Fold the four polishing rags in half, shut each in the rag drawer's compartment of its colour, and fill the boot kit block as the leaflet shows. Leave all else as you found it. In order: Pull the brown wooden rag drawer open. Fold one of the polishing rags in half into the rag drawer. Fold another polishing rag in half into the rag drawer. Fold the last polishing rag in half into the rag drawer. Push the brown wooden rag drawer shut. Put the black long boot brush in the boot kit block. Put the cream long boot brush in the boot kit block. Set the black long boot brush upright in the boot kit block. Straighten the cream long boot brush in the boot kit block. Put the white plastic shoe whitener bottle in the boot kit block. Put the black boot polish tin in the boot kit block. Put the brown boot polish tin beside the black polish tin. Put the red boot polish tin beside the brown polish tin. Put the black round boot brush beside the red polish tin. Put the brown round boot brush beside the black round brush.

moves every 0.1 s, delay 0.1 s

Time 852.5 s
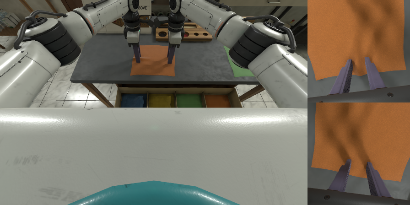C566 R527615370500600500503500600033e563544305 L481614373500600501496501400032e442542309 E500566

hold
hold
R500505501500500500493 L500504501500500500493
hold
R500504501
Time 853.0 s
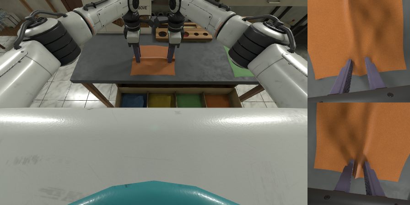C566 R527615370501600500503500600026e563544305 L481614373500600501497501400032e442542309 E500566

hold
hold
hold
R500504501500500500493 L500505501500500500493
hold
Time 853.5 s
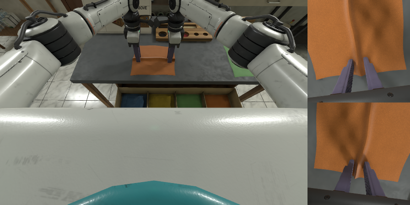C566 R527615370501600500503500600026e563544305 L481614373500600501496501400019e442542309 E500566

R500505501
L500504501
hold
hold
R500504501500500501493 L500504501500500500492
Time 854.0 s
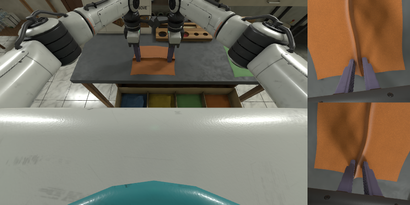C566 R527615370501600500503500600020e563544305 L481614373500600501496501400019e442542309 E500566

hold
R500504501500500500500
hold
R500505501
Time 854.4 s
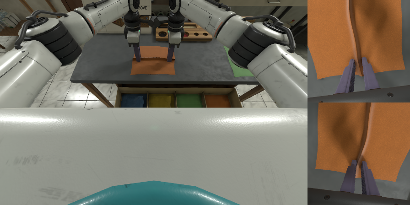C566 R527615370501600500503500600013e563544305 L481614373500600501496501400012e442542309 E500566

hold
R501504501500500500495 L499505500500499499496
hold
R500505501500500500495 L499504500500500500500
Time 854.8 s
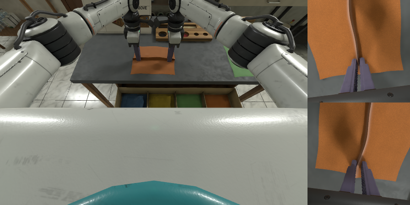C566 R527615370501600500503500600013e563544305 L481614373501600501497501400007e441542309 E500566

hold
L499505501
R501504500
L499505501499500500495
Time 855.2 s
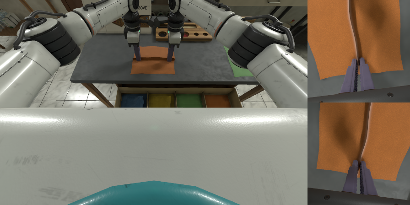C566 R527615370501600500503500600007e563544305 L481614373500600501497501400007e441542309 E500566

R501504501500500500495
R501505501 L499504500
hold
hold
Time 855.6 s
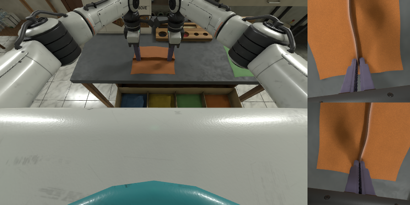C566 R527615370501600500503500600002e563544305 L481614373500600501497501400002e442542309 E500566

hold
R501504501 L499505500
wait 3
R500502501 L500502500
R500499500 L500499500
R500493500500501500500 L500494500
R501487500 L500487499
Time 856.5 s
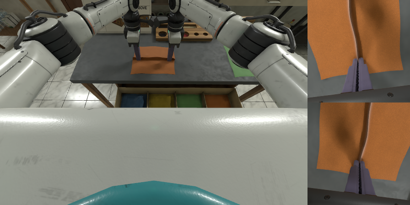C566 R527614370501600500503500600002e564544305 L481614372500600501497501400002e441542309 E500566

R500481499 L500480498500501500500
R500477498499501500500 L500477498
R500475496499502500500 L500475497
R499475494 L500475494
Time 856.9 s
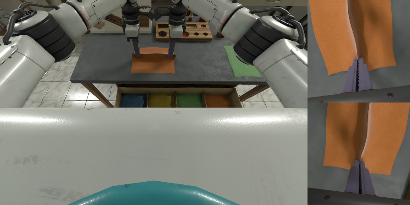C566 R527605369501600500505500600002e566540305 L481605372500600501496501400002e439537309 E500566

R500475492 L500475491
R500475489 L500476489
R500476486 L500476487
R500478484 L500478484
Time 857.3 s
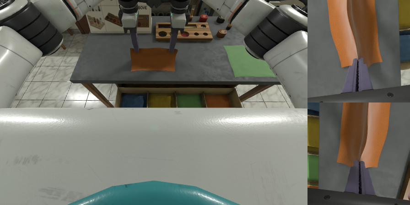C566 R526594365501600500505500600002e571536305 L481594368500600501496501400002e433533309 E500566

R501481483e515492498 L500481481e485490498
R500484481 L500483480
R500487478 L500487478
R500490477499499500500 L500490477
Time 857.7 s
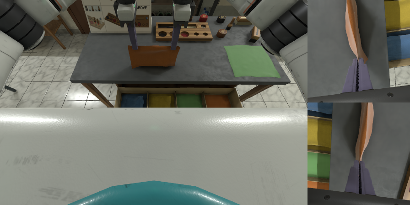C566 R526586357501600500505500600002e578534304 L481586359500600501496501400002e425530308 E500566

R500494478e515497496 L500493476499499500500
R499496478499499500500e515492496 L500496477
R499497481e512493497 L500498480
R500498486 L499499484499499500500
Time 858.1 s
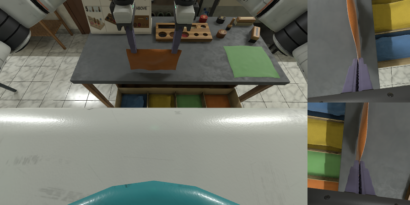C566 R526583348501600500504500600002e584532302 L480583349500600501497501400002e419531307 E500566

R500499491 L500498489
R499499494 L500499493
R500500496 L500500497
R500500499500499500500
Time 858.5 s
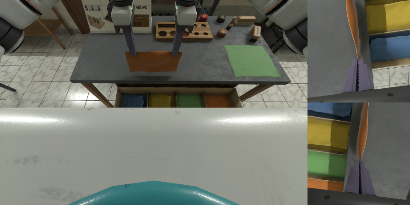C566 R525582344501600500504500600002e585531302 L480582345500600501497501400002e417531307 E500566

hold
hold
hold
hold
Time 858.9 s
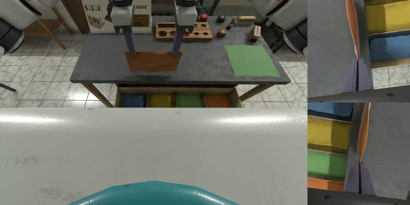C566 R526582344501600500503500600002e585531302 L480582345500600501498501400002e418531307 E500566

hold
hold
B499500497
B497500491
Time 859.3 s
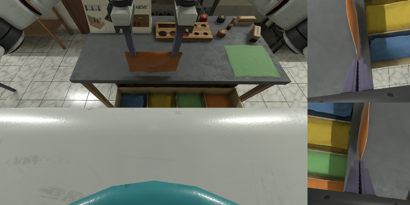C566 R526582344501600500503500600002e585531302 L480582345500600501497501400002e418531307 E500566

B495500484
B493500478
R501500500 B492500471
B490500465
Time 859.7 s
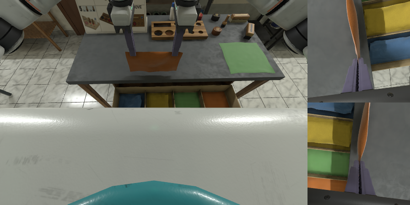C566 R526582344501600500503500600002e586531300 L480582345500600500498501400002e419531307 E500566

L501500500 B488501459
R501500499 B486501453
R500500499500501500500 B485501447
B483501443
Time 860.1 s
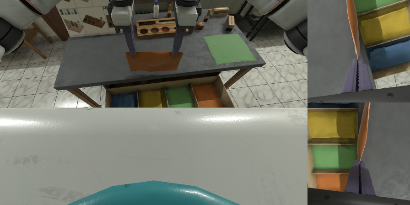C566 R526582343501600500503500600002e587531299 L480582345500600500498500400002e420531308 E500566

R501500500 L501500500 B482501438
B481501434
B480501430
B479501426
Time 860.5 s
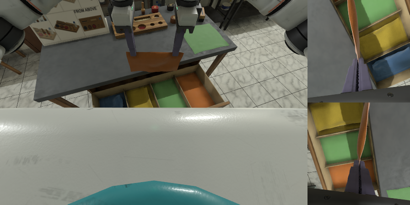C566 R526582343500600500504500600002e588531298 L480582345500600500498500400002e420531308 E500566

L500499500 B478502423
B477502421
B476502420
B476502418
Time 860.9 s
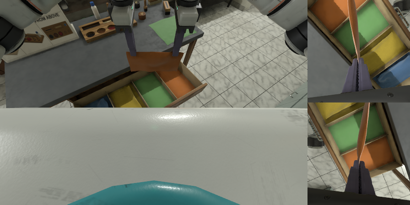C566 R526582343500600500504500600002e588531297 L480582345500600500498500400002e421531308 E500566

B476502417
B477501417
B477501418
B477502419
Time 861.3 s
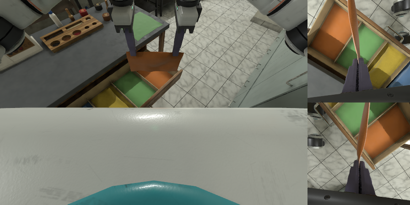C566 R526582344500600500504500600002e588531298 L480582345500600500498500400002e421531308 E500566

B477502420
B477502422
B478501425
B479501428
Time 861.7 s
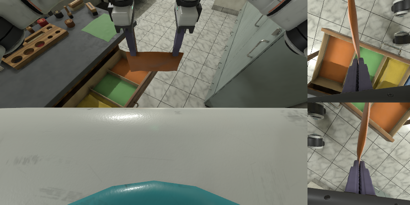C566 R526582343500600500504500600002e588531298 L480582345500600500498500400002e421531308 E500566

B480501431
B481502435
B483501440
B484501445
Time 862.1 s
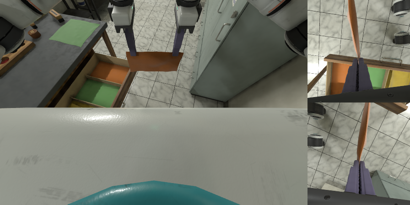C566 R526582344500600500504500600002e587531299 L480582345500600500498500400002e420531308 E500566

B486501450
B487501456
R499500500 L499500500 B489500462
R499500500 B491500467
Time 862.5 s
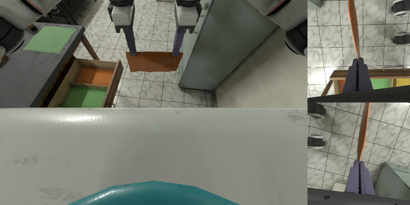C566 R526582344500600500504500600002e587531300 L480582345500600501498501400002e419531307 E500566

L499500500 B493500474
B494500481
B496500487
R499500500 L499500500
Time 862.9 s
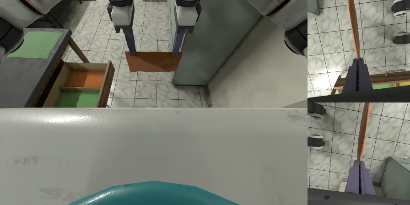C566 R526582343500600500504500600002e586531301 L480582345500600501498501400002e418531307 E500566

B503500499
B511500500
B522500500
B532500500
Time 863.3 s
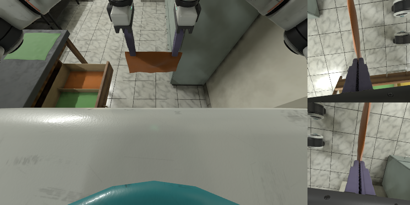C566 R526582344501600500504500600002e585531304 L480582345500600501498501400002e418531309 E500566

B540500500
B548500500
B555500500
B560500500
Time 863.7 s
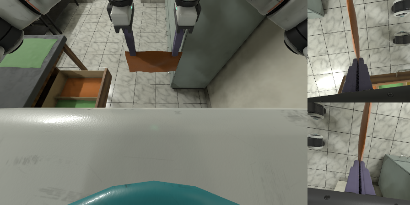C566 R526582344501600500504500600002e585531305 L480582345500600501498501400002e418531310 E500566

B564500500
B566500500
B566500500
B565500500
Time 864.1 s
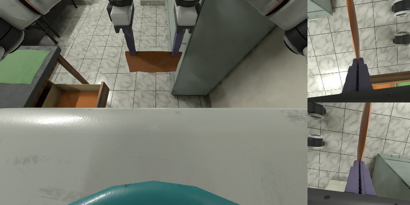C566 R526582343501600500504500600002e585531305 L480582345500600501498501400002e418531310 E500566

B563500500
B559500500
B554500501
L500500499 B547500501
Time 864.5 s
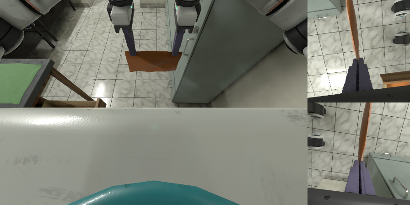C566 R526582343501600499504501600002e585531304 L480582345500600500498500400002e418531309 E500566

B538500500
B529500500
B520500500
B510500500
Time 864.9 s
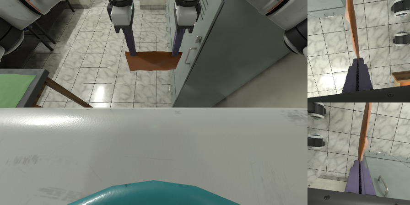C566 R526582343501600499504501600002e585531302 L480582345500600500498500400002e418531307 E500566

hold
B500500500
B502500500
B503500500
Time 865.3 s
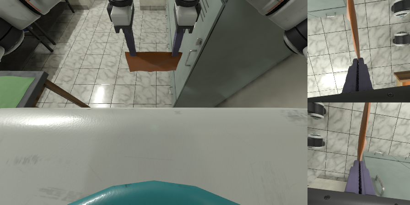C566 R526582344501600500504500600002e585531302 L480582345500600501498501400002e417531307 E500566

B504500500
B505500500
B506500500
R500500501 B507500500
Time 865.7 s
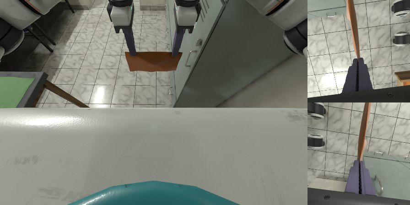C566 R526582344501600500504500600002e585531302 L480582345500600501498501400002e417531307 E500566

B507500500
B508500500
B508500500
B509500500
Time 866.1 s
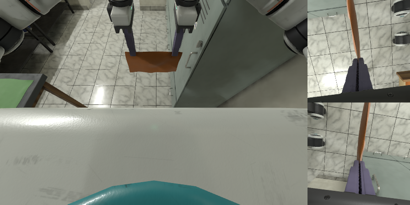C566 R526582344501600500504500600002e585531302 L480582345500600501498501400002e417531307 E500566

B509500500
B509500500
B510500500
B511500500
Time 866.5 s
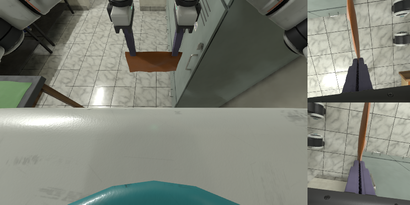C566 R526582344501600500504500600002e585531303 L480582345500600501498501400002e418531307 E500566

B511500500
B510500500
B510500500
B510500500
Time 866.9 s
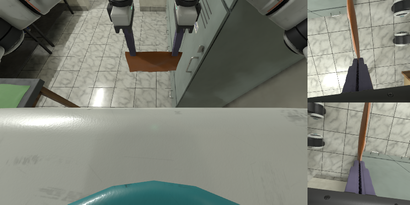C566 R526582344501600500504500600002e585531302 L480582345500600501498501400002e418531307 E500566

B511500500
B510500500
B510500500
B509500500
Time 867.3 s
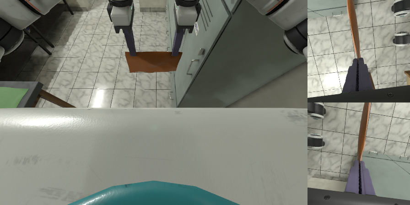C566 R526582344501600499504500600002e585531302 L480582345500600501498501400002e417531307 E500566

B509500500
B509500500
B508500500
B507500500
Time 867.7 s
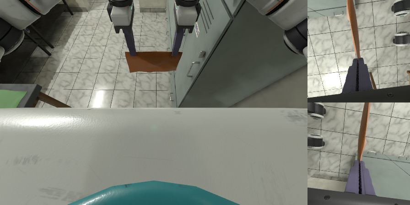C566 R526582344501600500504500600002e585531302 L480582345500600501498501400002e417531307 E500566

B506500500
B506500500
B505500500
B504500500
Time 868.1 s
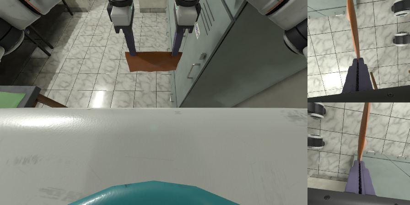C566 R526582344501600500504500600002e585531302 L480582345500600501498501400002e418531307 E500566

B503500500
B503500500
hold
hold
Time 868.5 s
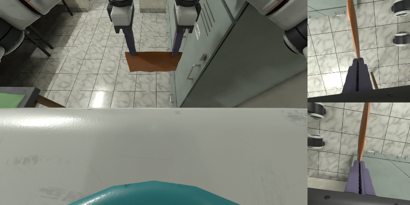C566 R526582344501600500504500600002e585531302 L480582345500600501498501400002e417531307 E500566

hold
hold
hold
hold
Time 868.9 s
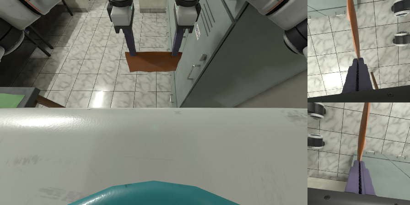C566 R526582344501600500504500600002e585531302 L480582345500600501498501400002e417531307 E500566

hold
hold
hold
hold
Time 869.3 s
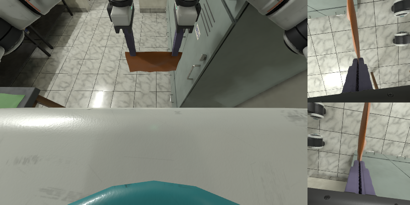C566 R526582344501600500504500600002e585531302 L480582345500600501498501400002e417531307 E500566

hold
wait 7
B500500501
B497500509
B491500523
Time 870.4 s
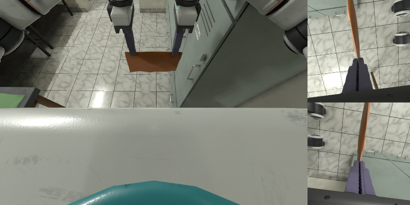C566 R525582344500600500504500600002e584531302 L480582345500600501498501400002e417531306 E500566

B485500538
R498499499 L498499499 B481499551
B477498561
R499500500 B475498567
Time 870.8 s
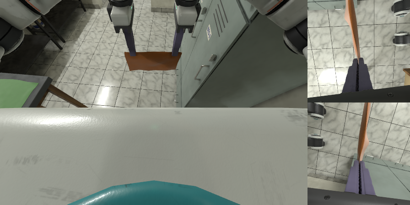C566 R525582344500600499504501600002e583531303 L480582345500600501498501400002e415531303 E500566

B475499569
B476499566
L500500500 B478499558
B482499547
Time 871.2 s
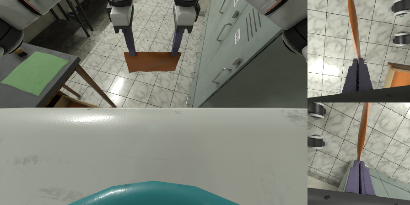C566 R525582344501600499504501600002e583531303 L480582345500600501497501400002e415531304 E500566

B488499534
R501500501 L501501501 B494499518
R502501501 B502500505
B513500499
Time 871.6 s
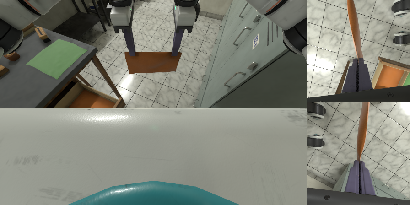C566 R525582344501600500504500600002e585531302 L480582345500600501497501400002e417531307 E500566

L501501501 B526500499
B538500500
B548500500
B556500500
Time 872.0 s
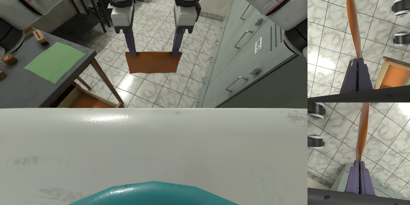C566 R525582344501600500504500600002e585531305 L480582345500600501497501400002e418531310 E500566

B560500501
B560501501
B558500500
R500499499 B553500500
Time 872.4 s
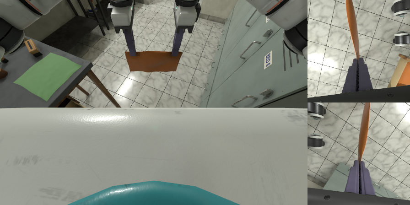C566 R525582344501600499504501600002e585531305 L480582345500600500497500400002e418531310 E500566

L500499500 B544500500
B533500500
B521500500
hold
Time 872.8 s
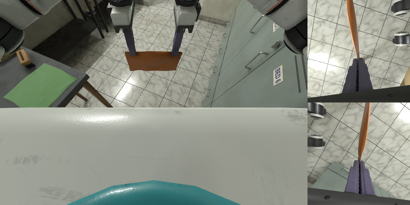C566 R525582343501600499504501600002e585531302 L480582345500600500497500400002e418531307 E500566

B501500504
B499500512
B500500521
B500500530
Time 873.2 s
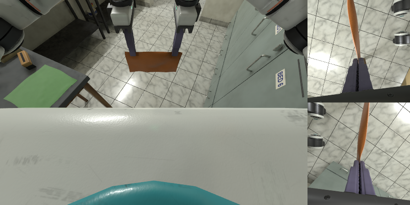C566 R525582344500600500504500600002e584531303 L480582345500600501497501400002e416531306 E500566

R499500500 L499500500 B500500538
L499500499 B501500546
B501500553
B500500559
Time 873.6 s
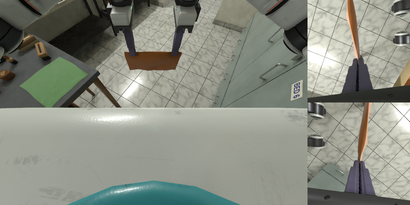C566 R525582344501600499504500600002e583531304 L480582345500600501497501400002e415531305 E500566

R499500500 B500500564
B500500569
L499500500 B500500573
B500500577
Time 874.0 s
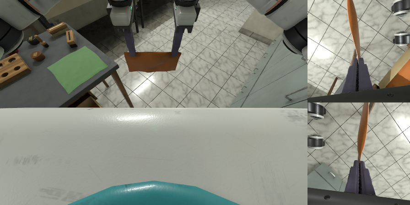C566 R525582344501600499504501600002e582531304 L480582345500600501498501400002e414531304 E500566

B500500579
B500500580
B500500580
B500500580
